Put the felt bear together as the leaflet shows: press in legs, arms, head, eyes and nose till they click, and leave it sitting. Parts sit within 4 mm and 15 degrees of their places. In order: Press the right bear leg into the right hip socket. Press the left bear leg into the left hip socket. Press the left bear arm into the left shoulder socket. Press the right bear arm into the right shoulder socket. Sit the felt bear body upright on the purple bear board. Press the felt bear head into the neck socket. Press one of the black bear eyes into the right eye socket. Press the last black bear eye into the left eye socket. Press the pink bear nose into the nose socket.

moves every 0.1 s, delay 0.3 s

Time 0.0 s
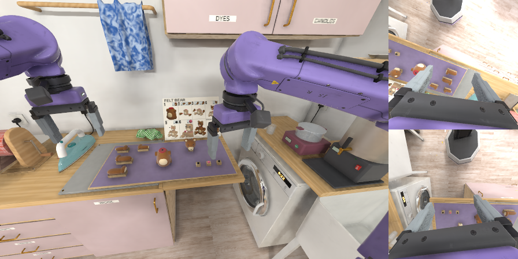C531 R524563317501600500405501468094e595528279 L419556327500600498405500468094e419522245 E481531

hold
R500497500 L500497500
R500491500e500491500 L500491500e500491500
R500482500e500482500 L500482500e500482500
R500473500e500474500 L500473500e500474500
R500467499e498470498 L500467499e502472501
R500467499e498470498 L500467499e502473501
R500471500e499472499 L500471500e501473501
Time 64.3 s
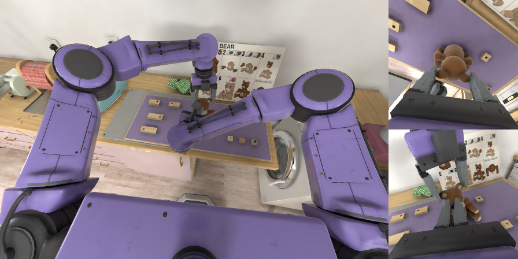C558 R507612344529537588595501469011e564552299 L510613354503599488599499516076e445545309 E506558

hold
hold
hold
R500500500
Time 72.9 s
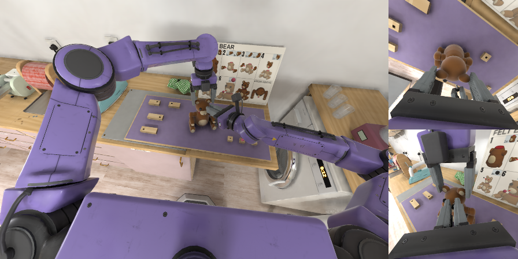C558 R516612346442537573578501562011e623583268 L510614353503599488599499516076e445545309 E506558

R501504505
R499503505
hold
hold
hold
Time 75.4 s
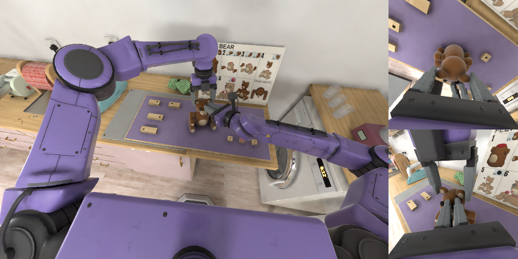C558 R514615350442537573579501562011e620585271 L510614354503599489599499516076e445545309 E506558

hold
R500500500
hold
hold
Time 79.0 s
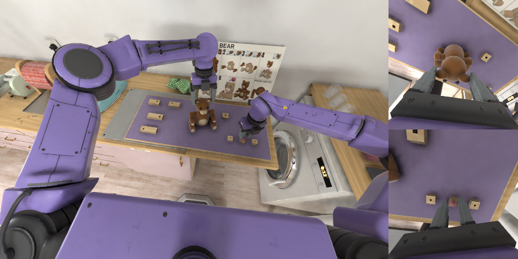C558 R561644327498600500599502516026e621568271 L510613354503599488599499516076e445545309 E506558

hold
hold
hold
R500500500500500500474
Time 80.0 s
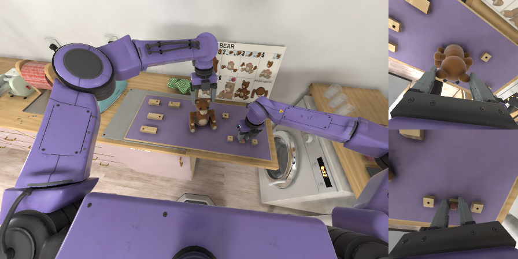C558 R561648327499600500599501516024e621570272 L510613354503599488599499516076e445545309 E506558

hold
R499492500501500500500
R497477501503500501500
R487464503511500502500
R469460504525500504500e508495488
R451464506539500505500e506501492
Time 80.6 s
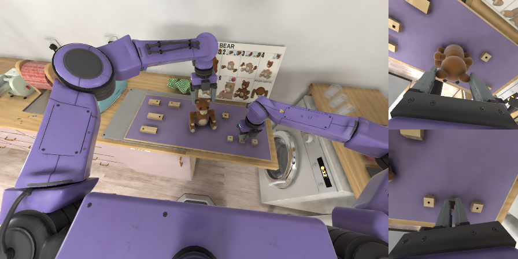C558 R560647327499600501599501516013e621569272 L510613354503599488599499516076e445545308 E506558

R440471506548500507500e501507500
R435475509552500509500e491511514
R435478513553499510500e480514528
R437479513554499510500e467512540 Le501499500
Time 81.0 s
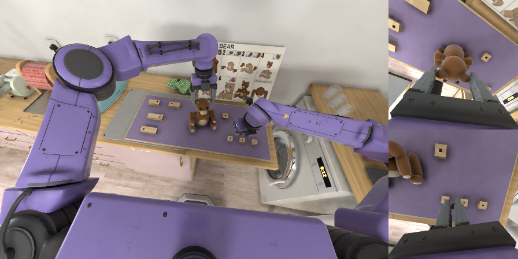C558 R550635329495595530599500516013e623568269 L510614354503599488599499516076e445545309 E506558

R444478508554498510500e451501550
R451477503553498510500e440497553
R456477503550498509500e433503550
R463482508542499508500
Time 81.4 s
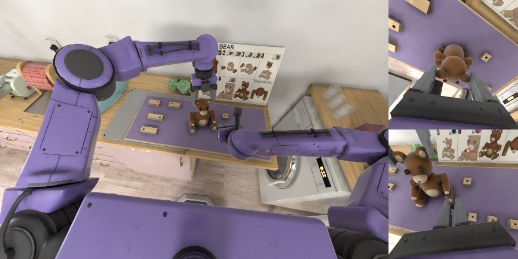C558 R532629333489567574599499515013e617572277 L510614354503599488599499516076e445545309 E506558

R472488516530499506500
R482493519518500503500
R491497514
hold
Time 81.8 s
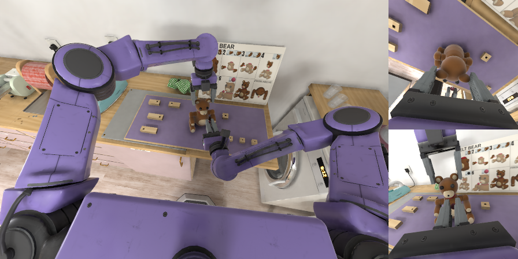C558 R516619335483510598599500517013e598572293 L510613354503599488599499516076e445545309 E506558

hold
hold
R501502502
R502503504
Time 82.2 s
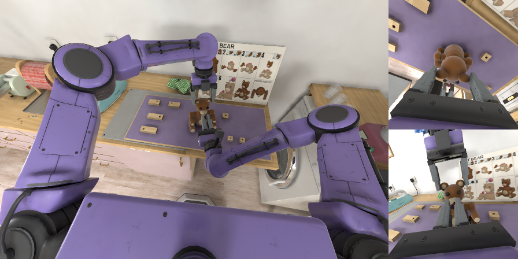C558 R512618339483499599599500517013e591574296 L510613354503599488599499516076e445545308 E506558

R501503505
R500502505
hold
hold
hold
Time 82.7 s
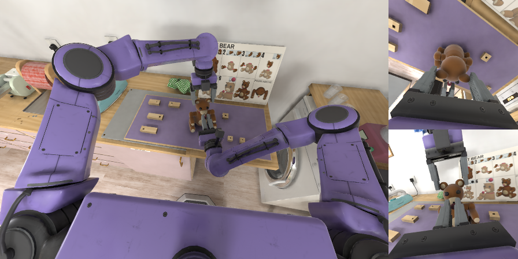C558 R513618340483499599599500517013e591574296 L510613354503599488599499516076e445545308 E506558

R500500500
R500500501
R500499502
R499499503
R499499504
R499500505
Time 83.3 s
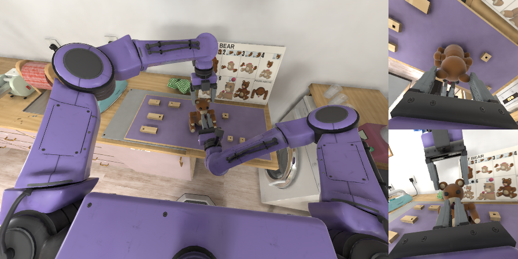C558 R512619341483499599599500517013e591574296 L510613354503599488599499516076e445545308 E506558

R499500506
R499500506
R500500506
R500500505
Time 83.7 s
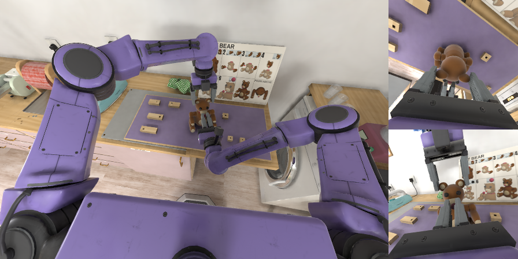C558 R512619342483499599599500517013e591574296 L510613354503599488599499516076e445545308 E506558

R500500505
R500500505
R500500504
R500500501
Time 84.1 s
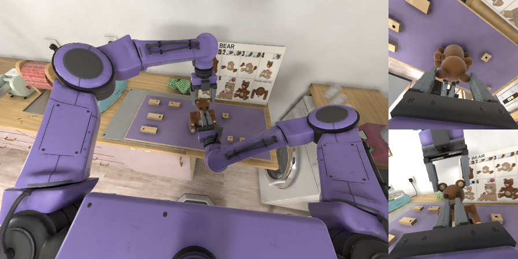C558 R512619344483499598598500517013e591574296 L510613354503599489599499516076e445545309 E506558

R501499498
R501499497
hold
hold
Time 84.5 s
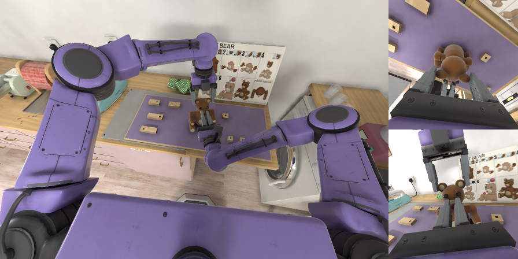C558 R512619345483499598598500517013e591574296 L510613354503599489599499516076e445545308 E506558

hold
R500500499500500501517 L500500500500500500518
hold
L500500500
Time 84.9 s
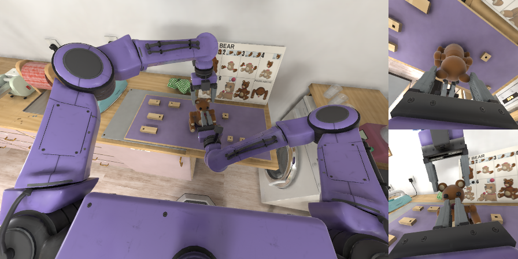C558 R512619344483499599599500517013e591574296 L511613353503599488599499516076e445545308 E506558

R500500499500500500500
R501500496
R503501484
R509500474497498498500 L500496500
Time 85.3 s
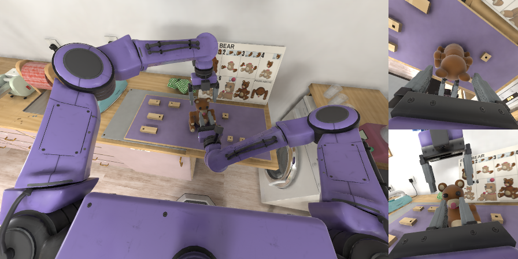C558 R512619344483499599598501517030e591574296 L510613354503599488599499516094e445545308 E506558

R521497474490492494500 L499481502
R533494484483485491500e560458461 L495465504
R539494501477480489500e567437445 L480455506
R542496513474479488500e557427435 L465455508
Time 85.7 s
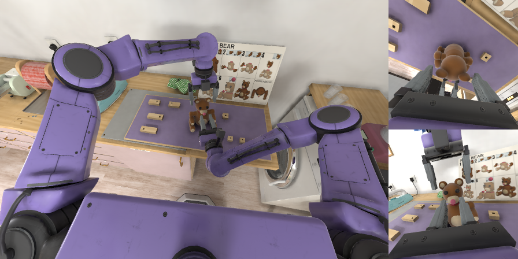C558 R514619338481501598598500519030e592574295 L510613353503599488599499516094e445545308 E506558

R545492512472479488500e549430423 L451466509
R548486503471479488500e540439414 L445477510
R546480486472480489500e525442415 L449486508
R541478473475481491500 L460491505
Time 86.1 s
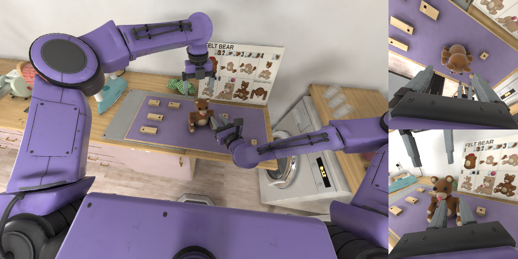C558 R526619339463528589592493540030e610558281 L503600356503599489599499516094e441540307 E506558

R534479474480484494500 L476494502
R528484482485488495500 L487497501
R519491493490493496500
hold
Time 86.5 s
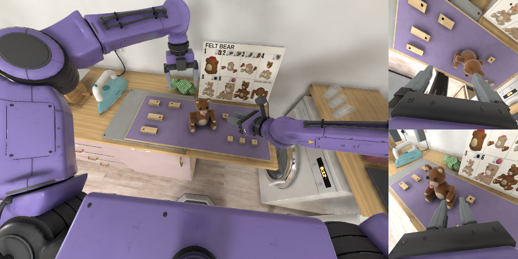C558 R541614335451558565579498561030e621538254 L488595358503599489599499516094e430537304 E506558

hold
R502500500
R501500499500500499500
hold
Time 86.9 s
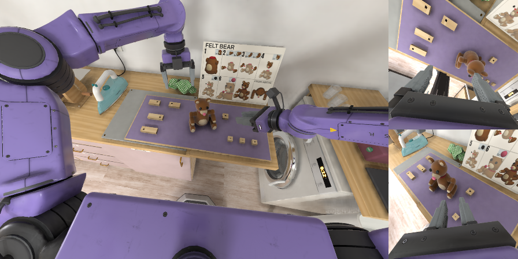C558 R547610331448566554574502568030e612522245 L486594359503599488599499516094e428537304 E506558

hold
hold
hold
hold
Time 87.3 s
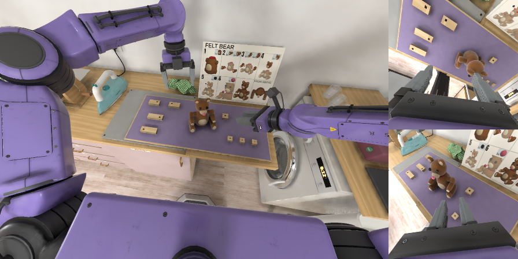C558 R547610331448566554574502568030e611521245 L485594359503599488599499516094e428537304 E506558

hold
L500500500
hold
hold
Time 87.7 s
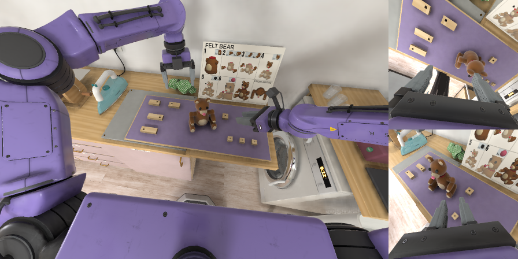C558 R547611331449566554574502568030e610521245 L486594359503599488599499516094e428537304 E506558

hold
hold
hold
hold
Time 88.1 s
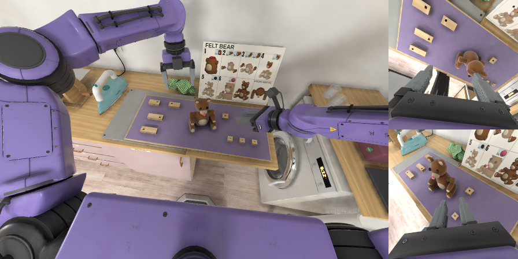C558 R547611331449566554574502568030e611521245 L486594359503599488599499516094e428537304 E506558

hold
hold
hold
hold
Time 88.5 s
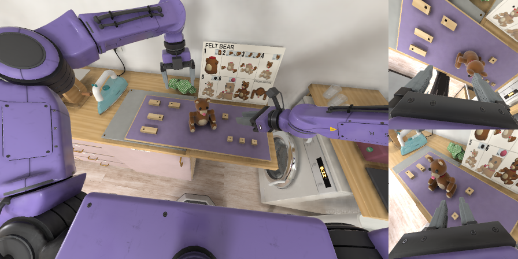C558 R547611331449566554574502568030e611521245 L486594359503599488599499516094e428537304 E506558

done
